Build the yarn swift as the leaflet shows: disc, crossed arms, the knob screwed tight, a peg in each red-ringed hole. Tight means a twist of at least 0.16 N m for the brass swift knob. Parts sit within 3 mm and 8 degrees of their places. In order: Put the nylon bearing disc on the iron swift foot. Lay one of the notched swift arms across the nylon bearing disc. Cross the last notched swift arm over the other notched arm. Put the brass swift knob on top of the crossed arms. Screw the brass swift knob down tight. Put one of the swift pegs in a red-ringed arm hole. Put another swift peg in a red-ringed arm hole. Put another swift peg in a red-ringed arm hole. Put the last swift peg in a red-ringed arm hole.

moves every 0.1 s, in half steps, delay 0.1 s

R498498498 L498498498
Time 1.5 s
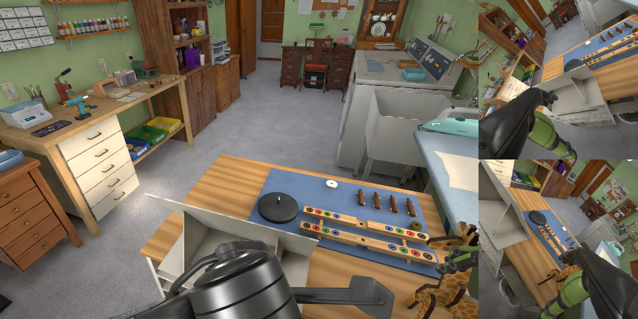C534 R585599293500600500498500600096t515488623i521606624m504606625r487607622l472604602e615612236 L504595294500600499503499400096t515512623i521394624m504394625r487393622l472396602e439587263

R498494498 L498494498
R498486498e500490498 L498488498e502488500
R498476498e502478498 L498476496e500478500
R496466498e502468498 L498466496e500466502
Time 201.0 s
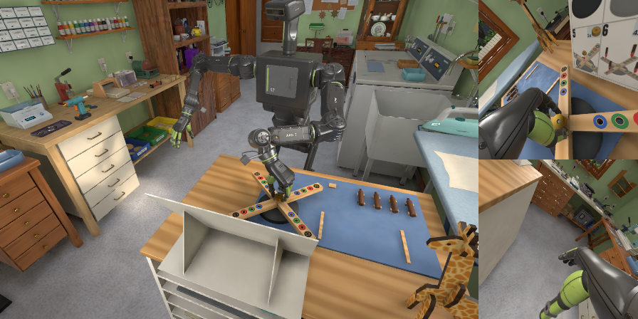C534 R422663535500600500446500416096t515488623i521606624m504606625r487607622l472604602e442580624 L531650408498600501423498564014t515475624i515435625m506456565r490460559l479460553e584605453

Lt502477493i503520493r499499499l500499499
Lt502474492i503522492m500499499
Lt503473491i504524491r500499499l500499499
Lr500498499
hold
L504498500500508500500
L502498500500516500500
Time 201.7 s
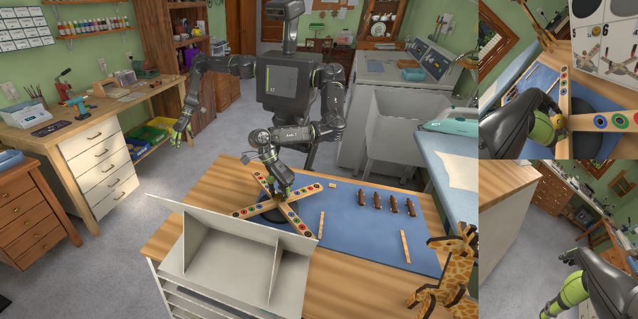C534 R422663535500600499446500416096t515488623i521606624m504606625r487607622l472604602e442580624 L532650408498600501423498564014t516474624i517436625m506455563r490457556l478458551e584605453

L502498500500520500500
L502498500500522500500
L504498502500524500500
L504498502500524500500
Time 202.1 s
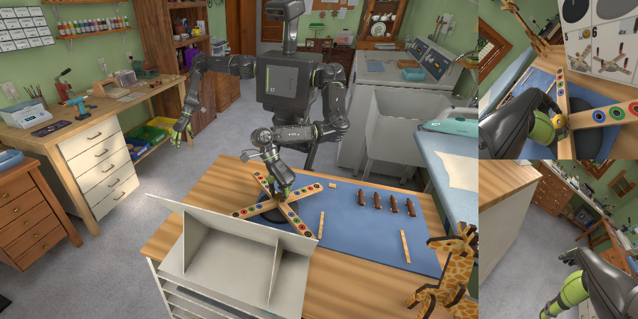C534 R422663535500600500446500416096t515488623i521606624m504606625r487607622l472604602e442580624 L531650408499600502431498572014t518474624i517436625m506455563r490457556l478458551e587605452

L502498502500522500500t498474491
L502498500500522502500
L504498500500522502500
L504498502500522500500
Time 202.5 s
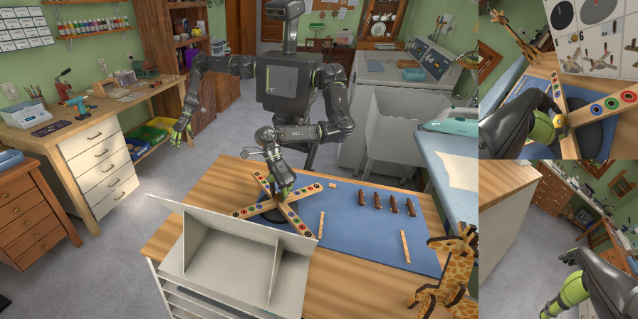C534 R422663535500600500447500416096t515488623i521606624m504606625r487607622l472604602e442580624 L531650408500600502444498583013t520474624i517436625m506455563r490457556l478458551e592605451

L504498502500522500500
L504498502500522500500
L506498502500522500500t496476492
L504498502500522500500
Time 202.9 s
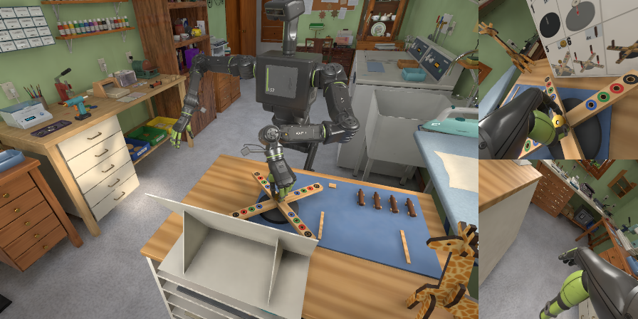C534 R422663535500600500446500416096t515488623i521606624m504606625r487607622l472604602e442580624 L530650408499600501460498592010t520472624i517438625m506455563r490457556l478458551e596605451

L504498502500522500500
L504498500502522500500
L506498500502522500500t496476491i502523490
L506498500500522500500
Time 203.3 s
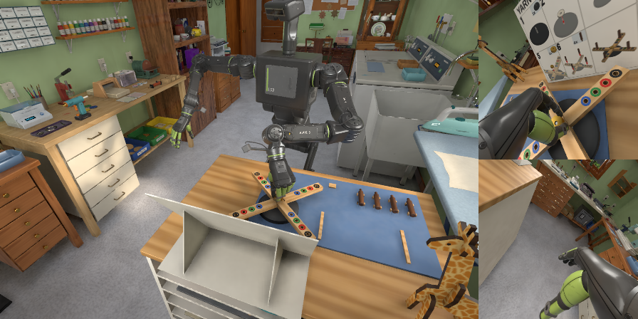C534 R421663535500600500446500416096t515488623i521606624m504606625r487607622l472604602e442580624 L529650408499600502476498597005t519468623i518442624m506455563r490457556l478458551e599605451

L506498502500520500500
L508498500500520498500t500479492i501514494
L506496498500520500500
L506498498500520500500t501479491
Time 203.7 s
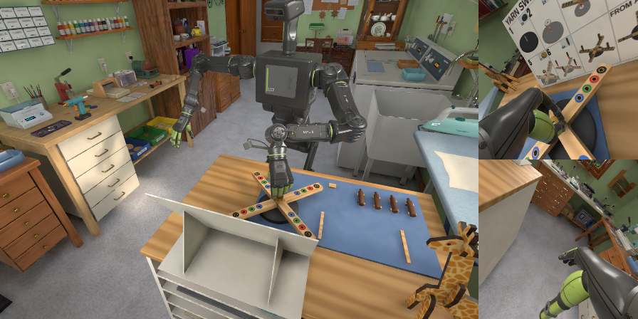C534 R422663535500600499446500416096t515488623i521606624m504606625r487607622l472604602e442580624 L528650409499600502492498600000t517462622i519452620m506455563r490457556l478458551e602605450

L506498500500520500500t498505502i498489505m500501505r500501504l501502504
L504498502498520500500i499492505m500502512r500503510l501503509
L504500502498514500500i499494504r500502509
L506500500500506500500i500501501
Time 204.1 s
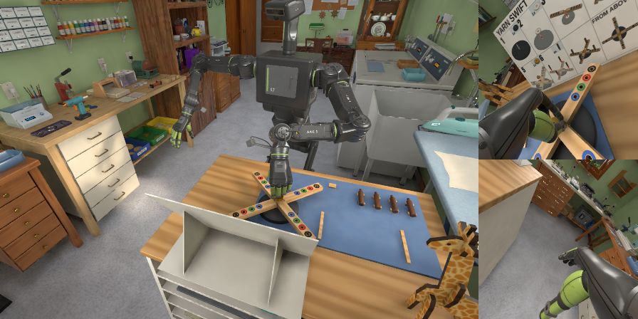C534 R422663535500600499447500415096t515488623i521606624m504606625r487607622l472604602e442580624 L527650409500600502507499600000t517464624i517447624m506457568r490459561l479460555e606604450

Lt499493499i501506498m500499501
Lt500483495i503516493m500500497r500500498l500499498
L504500502500502500500t501474489i504524487r500500497l501500497
L506498504500522500500t501474488i503522488m500500497r500500497l501500497
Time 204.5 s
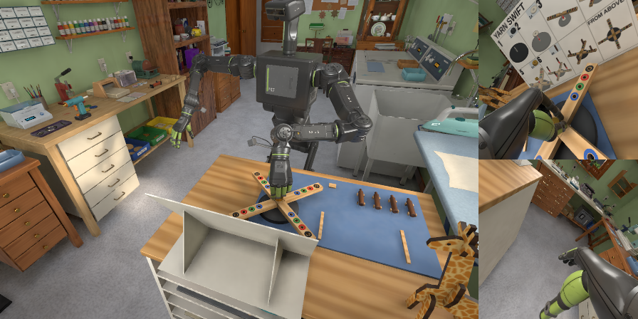C534 R422663535500600500447500415096t515488623i521606624m504606625r487607622l472604602e442580624 L527650409500600502510498599000t517462624i518450624m506456573r490460565l479461559e606604450

L506498506500550500500i503520489m500500497r500500497l501500497
L510498508500566500500t498503501i498493503m500500502r500500502l500500502
L512500508500568500500t498499502i499497503m500500504r500500504l500500504
L514500508500564500500
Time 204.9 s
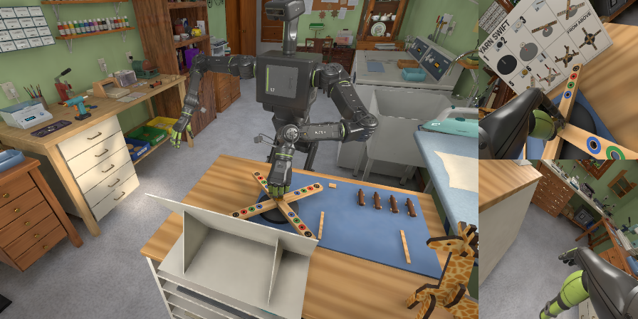C534 R422663535500600500446500416096t515488623i521606624m504606625r487607622l472604602e442580624 L527650410500600501534498594000t517459623i518452623m506457570r490460562l479461556e613604451

L516500505500560502500t497497501l500500501
L512500506500558502500t498491496i502513495m500500499r500500499l500500499
L502496502500556500500t500480491i504524490m500500497r500500497l500500497
L498496498500554500500t501473486i506530485
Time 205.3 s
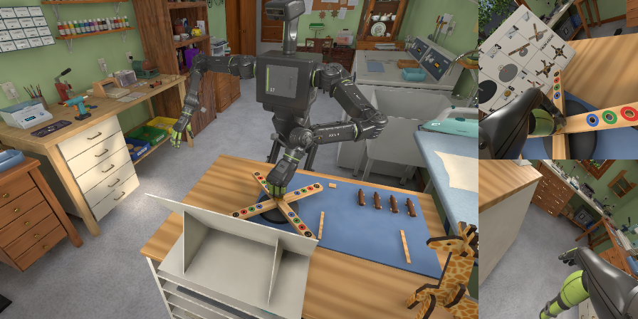C534 R422663535500600499446500416096t515488623i521606624m504606625r487607622l472604602e442580624 L529650413501600501576499565000t518457625i517447626m506457574r490460566l479461559e620602452

L500496498500552502500t500475487m500500497r500500497l501500497
L502496498500554502500m500500497r500500497
L502496500500558502500m500500497r500500497l501499498
L502498500500562502500i506528485m500500497r500500497l500500498
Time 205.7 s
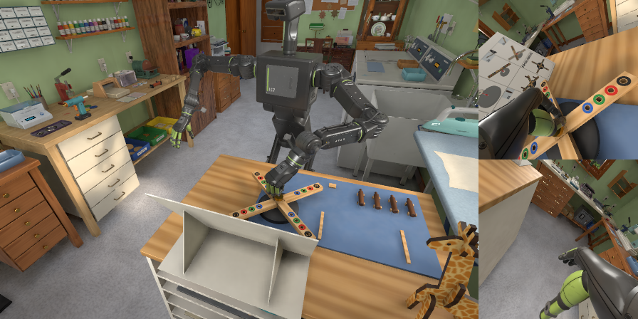C534 R422663535500600500447500415096t515488623i521606624m504606625r487607622l472604602e442580624 L529650413501600501594499535000t519455624i517449625m506457570r490460562l479461556e619601451

L502498498500564502500m500500497r500500497l500500498
L502498500500494500500m500500497l500500498
Lt498476488m500500497r500499498l500499498
Lt498476488m500499498
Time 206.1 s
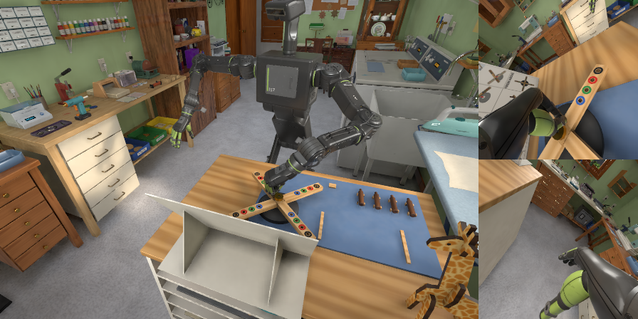C534 R422663535500600500446500416096t515488623i521606624m504606625r487607622l472604602e442580624 L528650413501600500600499504000t521455623i517448626m506456566r490460558l479461553e615602451

Lm500499498l500499499
Lm500499499r499499499l500499499
hold
Lt497484492i504521490m500500501r500499501l500500501
Lt495503499i501501498m500501506r500501504l500500503
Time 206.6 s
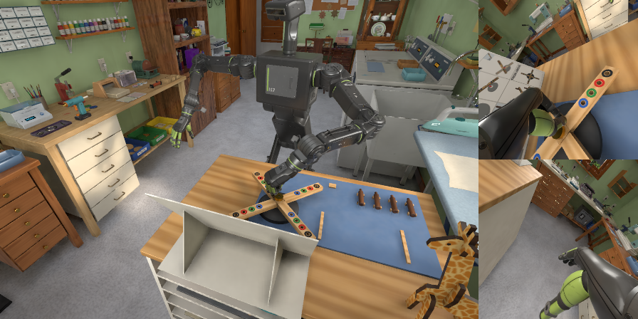C534 R422663535500600500446500416096t515488623i521606624m504606625r487607622l472604602e442580624 L528650413501600500599499511000t521455623i517448626m506455563r490459557l478459551e617602451

Lt494521501i499484500m500501509r500501508l501502507
Lt494523502i498481501m500499507r500501507
Lt494523502i498484500m500500502l500500502
Lt494521501m500500502r500500502l500500502
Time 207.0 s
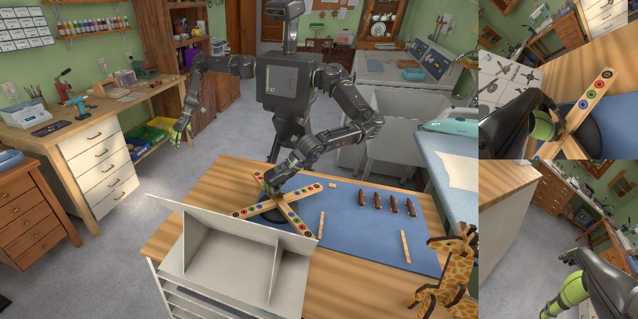C534 R422663535500600499446500416096t515488623i521606624m504606625r487607622l472604602e442580624 L527650413501600501599499511004t520464623i516435626m506456571r490460564l479461558e617602451

Lt494517500i500497499
Lt494512499
Lm500500501
Lt501495500
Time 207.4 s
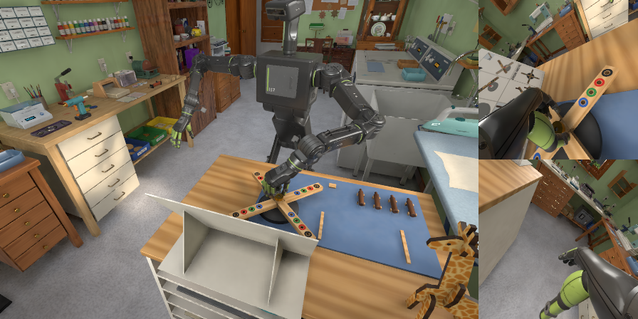C534 R422663535500600500447500416096t515488623i521606624m504606625r487607622l472604602e442580624 L529650413501600500599499511028t514485624i515428625m507456573r490460566l479461559e617602451

Lt502492501
hold
Lt502494500
hold
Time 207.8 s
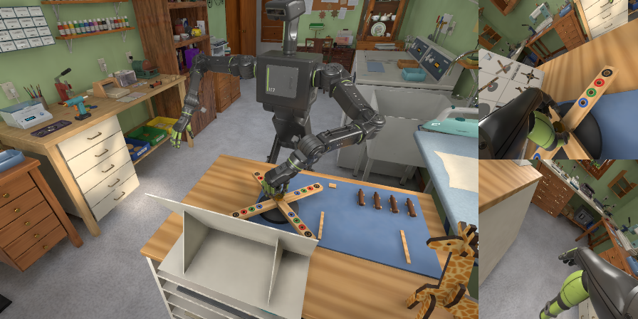C534 R422663535500600499447500415096t515488623i521606624m504606625r487607622l472604602e442580624 L529650413501600500599499511026t514483624i515427625m507456574r490460566l479461559e617602451

L500498500500498500500t501495500
L500498500500482500500t500495500
L502498502500462500500t499495500
L502498502500452500500
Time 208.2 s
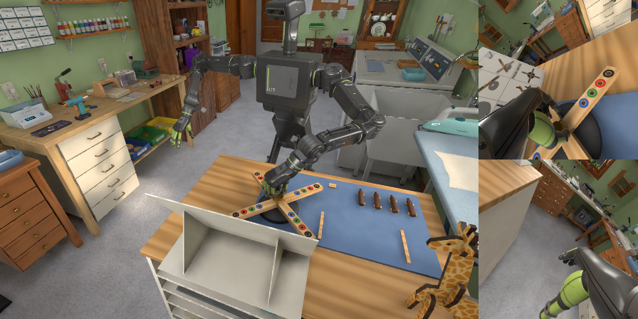C534 R422663535500600500446500416096t515488623i521606624m504606625r487607622l472604602e442580624 L528650413501600501599499516023t516480625i515427625m507456574r490460566l479461559e618602451

L502498502500448500500
L502498502500446500500t499501500
L502498502500446500500t500503500
L502498500500446500500
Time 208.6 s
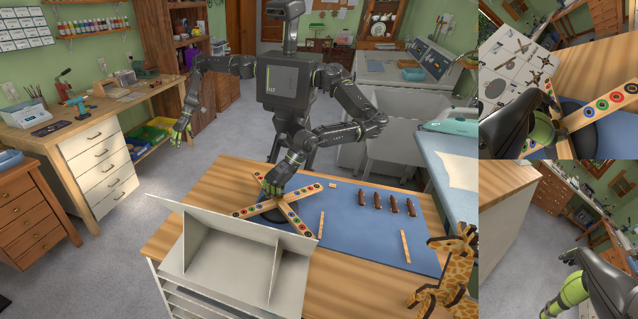C534 R422663535500600500446500416096t515488623i521606624m504606625r487607622l472604602e442580624 L528650413501600501586498551019t515476625i515427625m507456574r490460566l479461559e620601451

L502498500500444500500
L502498500500440500500
L500498502500438500500
L502498502500456500500
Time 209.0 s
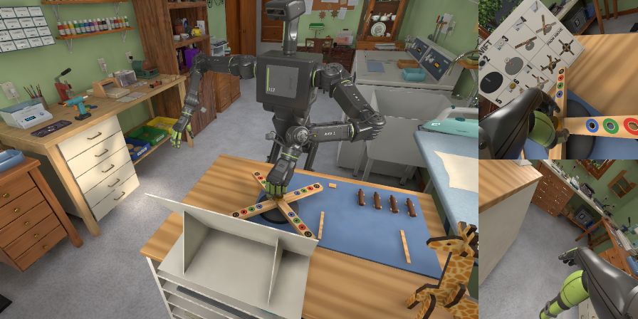C534 R422663535500600500446500416096t515488623i521606624m504606625r487607622l472604602e442580624 L528650413501600501562498578022t515479625i515427625m507456574r490460566l479461559e617603451

L502498502500480500500
hold
hold
hold
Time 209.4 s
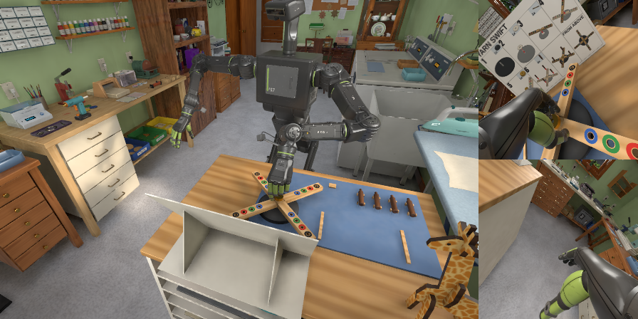C534 R422663535500600500447500416096t515488623i521606624m504606625r487607622l472604602e442580624 L528650413500600501540499592022t515479625i515427625m507456574r490460566l479461559e614605451

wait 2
Lt500494500i500504500
hold
Lt500495500i500504500
Lt500495500i500504500
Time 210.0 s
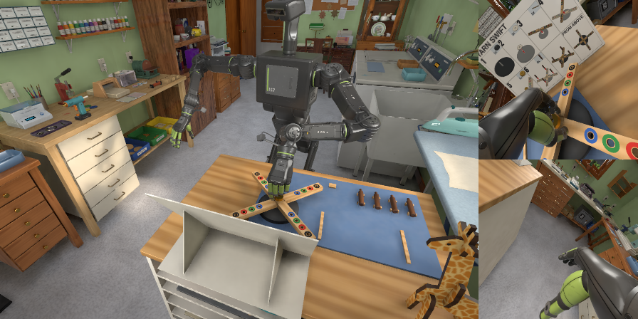C534 R422663535500600500446500416096t515488623i521606624m504606625r487607622l472604602e442580624 L528650413501600502540498592016t515475625i515430625m507456574r490460566l479461559e614605451

Lt500496500i500504500
Lt500496500i500504500
Lt500496500i500504500
Lt499496500i500504500
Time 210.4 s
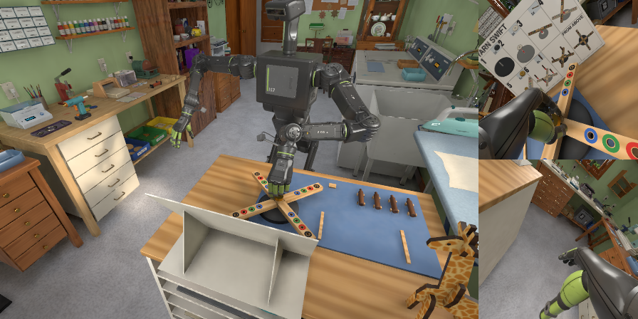C534 R422663535500600500446500416096t515488623i521606624m504606625r487607622l472604602e442580624 L528650413501600502540498592008t516469625i515435625m507456574r490460566l479461559e614605451

Lt499495500i500504500
Lt500495500i501505500
Lt500495500i500505500
Lt500495500i500506500
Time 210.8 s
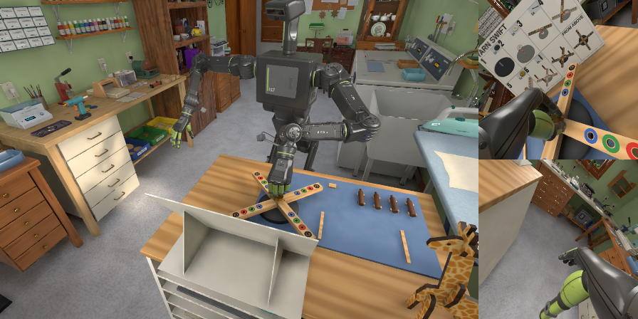C534 R422663535500600500446500416096t515488623i521606624m504606625r487607622l472604602e442580624 L528650413501600502540498592002t515464625i516438626m507456574r490460566l479461559e614605451

Lt500495500i500506500
Lt500496500i501508500
hold
Lt500494498i501509497r500500499
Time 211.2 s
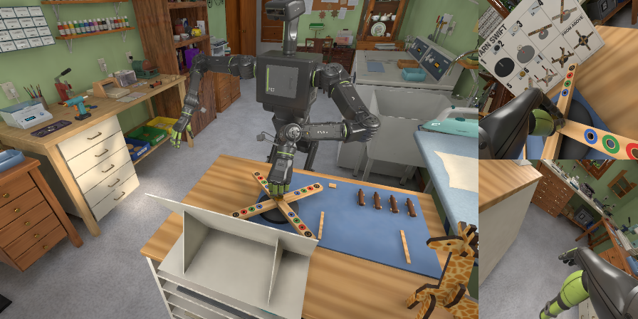C534 R422663535500600500446500416096t515488623i521606624m504606625r487607622l472604602e442580624 L528650413500600502540498592000t515458625i516444627m507456574r490460566l479461559e614605451

L504498500t501488496i502512495m500500497r500500497l500500497
Lt502485494i503515494l501500497
L502498500t501486495m500500497r500500497
Lm500500497r500500497l501499498
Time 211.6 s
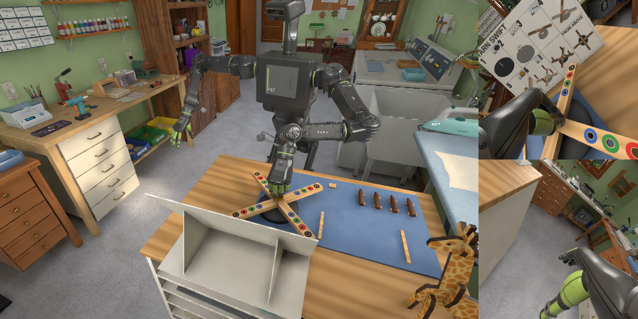C534 R422663535500600500446500416096t515488623i521606624m504606625r487607622l472604602e442580624 L528650413501600502540498592000t515456624i517447626m507456571r490460563l479461557e614605451

Lt501487495i501513495m500500497l500500498
Lm500500497r500500497l500500498
Lm500500497l500500498
Lt501490497i502510497m500500497r500499497l500499498
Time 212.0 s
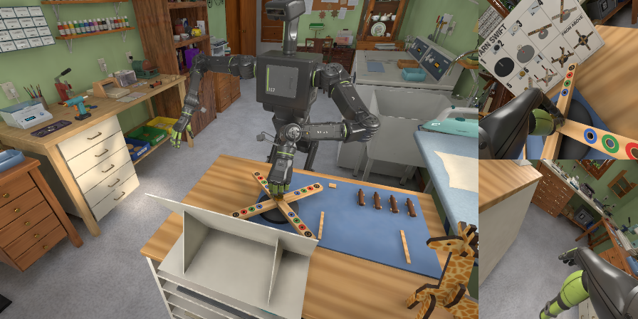C534 R422663535500600500446500416096t515488623i521606624m504606625r487607622l472604602e442580624 L528650413501600502540498592000t515456624i516447626m507456567r490460560l479460554e614605451

Li502510496m500500497l500499498
Lm500500497r500499498l500499498
Lt501492497i501508497m500499498r500499498
Lt501493498i501507498m500499500r499498499
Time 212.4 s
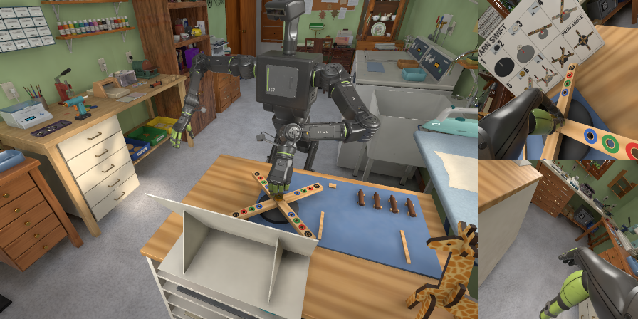C534 R422663535500600500446500416096t515488623i521606624m504606625r487607622l472604602e442580624 L528650413501600502540498592000t515457625i517446626m507456563r490459557l478459552e614605451

Lm500500502r499499501l500500501
hold
Lr500500501
L504494500500498500500t500498499i500503499m500500502r500500502l501500501
L504488500500492502500t500513500i499490500m500501505r501502503l501502503
L504480498498484502500t500525500i498478500m500500506r500502504l500501503
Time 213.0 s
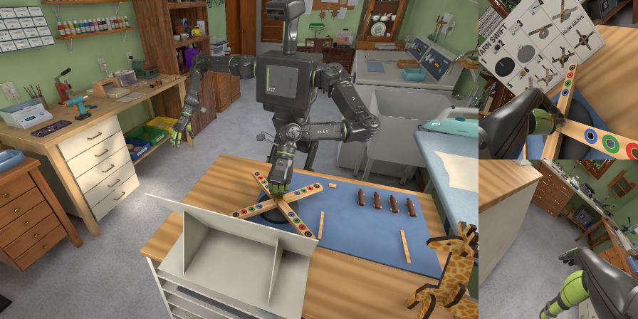C534 R422663535500600500446500416096t515488623i521606624m504606625r487607622l472604602e442580624 L528650413501600502539498592000t515457625i517446626m507456566r490458558l478459553e614605451

L504476496498480500500m500500506r500500503l500501505
L506478496498474500500t500517499i499480499m500500502r500500502
L508484496498470500500i500492499m500500502r500500502l501501503
L508490494500468500500m500500502r500500502
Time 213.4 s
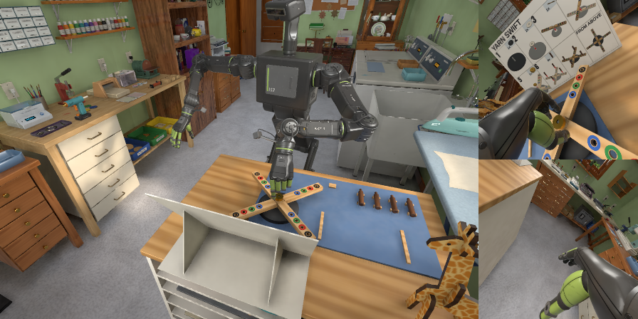C534 R422663535500600500447500416096t515488623i521606624m504606625r487607622l472604602e442580624 L529646412500600500523500597029t515483625i515421626m507456572r490459563l478461558e611604451

L510492494500466500500t500502500i500501500r500500502
L510494494500466500500r500500502
L510496494500466500500
L510498494500466500500
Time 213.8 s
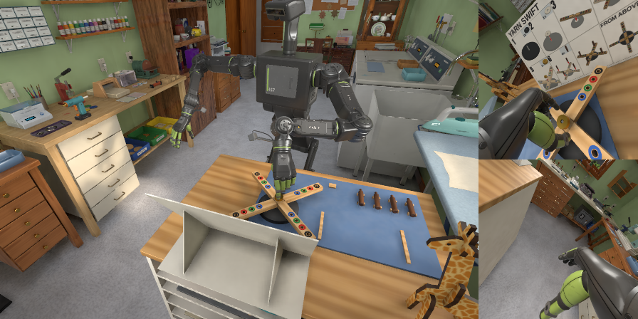C534 R422663535500600500446500416096t515488623i521606624m504606625r487607622l472604602e442580624 L530644410500600500498500600032t515486624i515421625m507456574r490459565l479461559e607605450

L510496492500466500500
L510496494500470500500e476496499
L508496496500474500500e480494499
L506496498500482500500
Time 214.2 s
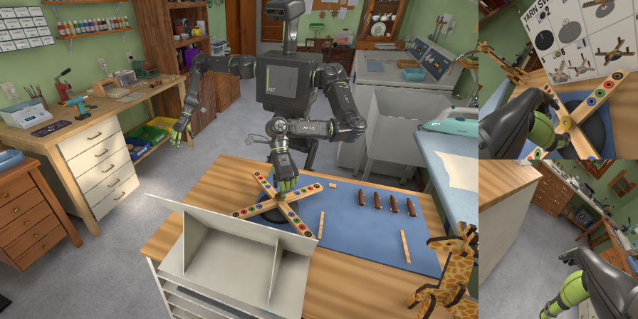C534 R422663535500600500446500416096t515488623i521606624m504606625r487607622l472604602e442580624 L532644409499600500475499597032t515486624i515421625m507456574r490459566l479461559e601605451

L506496498500488500500
L506498498500492500500
hold
hold
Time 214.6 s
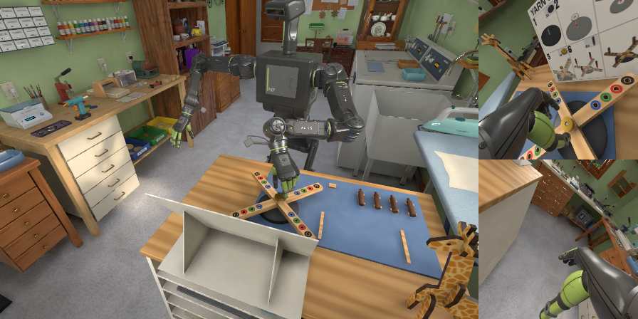C534 R422663535500600500446500416096t515488623i521606624m504606625r487607622l472604602e442580624 L532644408499600500466499594032t515486624i515421625m507456574r490459566l479461559e599604450

hold
Lt500501501i500498501m499501502
Lt500508501i502490501m499498515
Lt500517501i505484501m498482538
Lt500522498i506479498m500451545
Lt500517497i506487499m501443531
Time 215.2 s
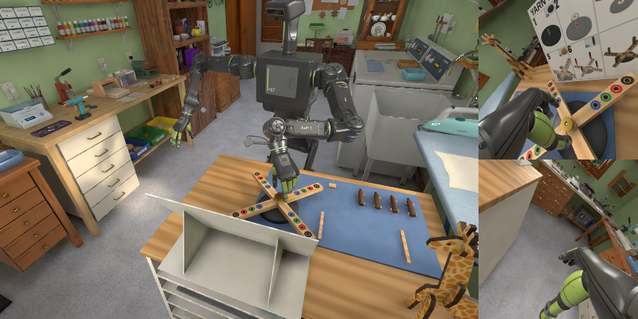C534 R422663535500600500446500416096t515488623i521606624m504606625r487607622l472604602e442580624 L532644408499600500466499594041t515491626i516414626m506456585r490459566l479461559e599604451

Li504491498m502462510
Lm501481501
hold
Lt500501500m500496500
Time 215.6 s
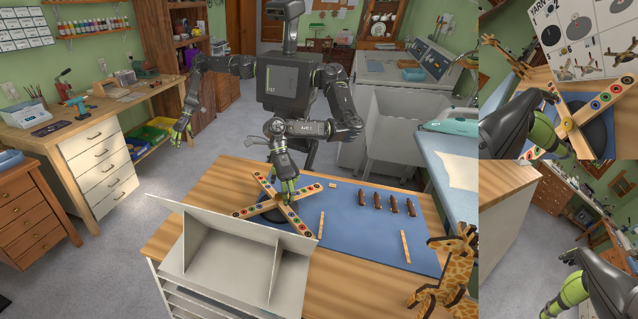C534 R422663535500600500446500416096t515488623i521606624m504606625r487607622l472604602e442580624 L532644408499600500466499594096t515511623i523395624m506398625r490459566l479461559e599604451

hold
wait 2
Lt500496501i500506501m500505500
L502502502t500488501i500515501m500512500
L502506502t500488501i500514501m500512500
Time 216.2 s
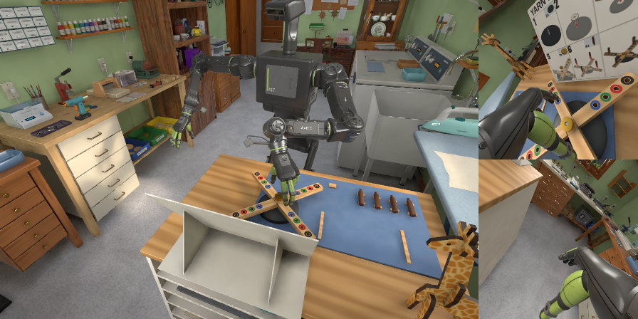C534 R422663535500600500446500416096t515488623i521606624m504606625r487607622l472604602e442580624 L532644408499600500466499594096t515511623i523396625m506395625r490459566l479461559e599604451

L502508502t500487500i500511500m500512500
L504506500t500488500i500511500m500512500
L504506500t500487500i500511500m500512500
L504506500t500487500i500511500m500512500
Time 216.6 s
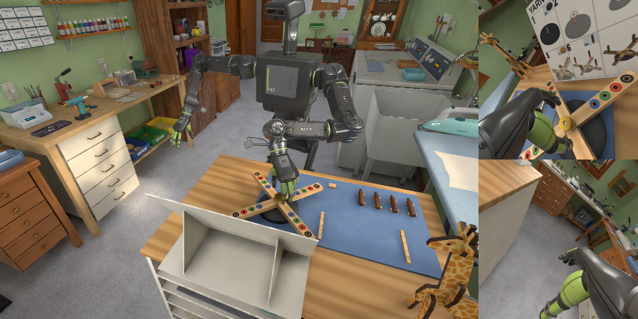C534 R422663535500600500446500416096t515488623i521606624m504606625r487607622l472604602e442580624 L532646408499600500467499594067t515494624i523414626m506412625r490459566l479461559e599605451

L502506500t500498500i500501500m500501500
L502508502t501493499i500503499m500503499r500500499l500499499
L502508502500498498500t500497500i500503500m500505500r500500501l500499500
L502508502m500505500r500500501
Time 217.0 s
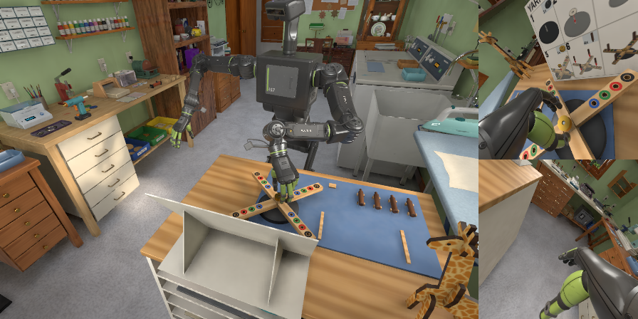C534 R422663535500600500446500416096t515488623i521606624m504606625r487607622l472604602e442580624 L532647408499600500466499594049t515485624i523422625m506420625r490459565l479461559e599606451

L502506500i500501500m500500501l500500501
L504506500t500492499i500504499m500503499r500500498l500500499
L504506502t500501500i500501500m500501500r500501500l500501500
L504506502t500496499i500502500m500503499r500500499l501500500
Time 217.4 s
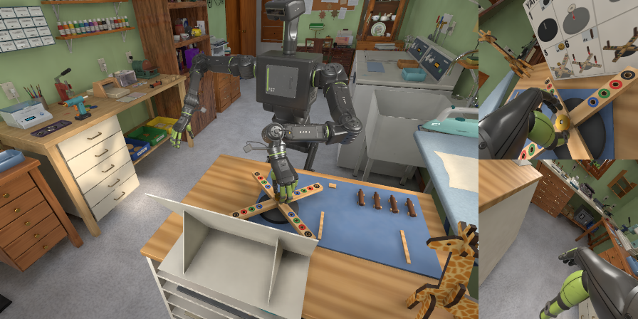C534 R422663535500600500446500416096t515488623i521606624m504606625r487607622l472604602e442580624 L532649408500600500466500594040t515480624i523426625m506424625r490459566l479461559e598607451

L504504500t500502500i500498500m500500501r500500501l500500501
hold
Lm500499500
L502498500
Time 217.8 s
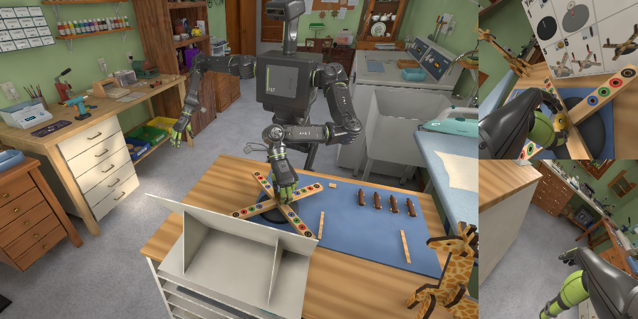C534 R422663535500600500446500416096t515488623i521606624m504606625r487607622l472604602e442580624 L532650408500600500466500594040t515480624i523426625m506426626r490460566l478461560e599607452

hold
Lt500496500i500504500m500505500
hold
Lt500496500i500504500m500505500
Lt500501500i500504500m500505500
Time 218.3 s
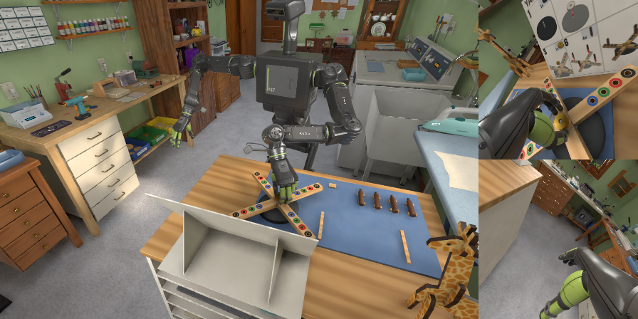C534 R422663535500600500446500416096t515488623i521606624m504606625r487607622l472604602e442580624 L532650408500600500466500594034t515479624i523429625m506430625r490460566l478461560e598607452

Lm500505500
Li500504500m500505500
Li500504500m500505500
Li500504500m500505500
